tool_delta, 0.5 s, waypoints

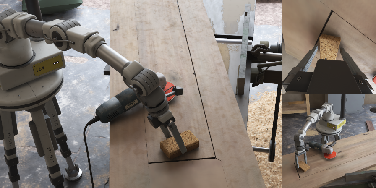R 39 1034 1068, 33 94 -8, -45 23 86, 79. Camera 1092, -4 61 79, 100 7 0

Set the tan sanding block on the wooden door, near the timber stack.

R499499469500500500501
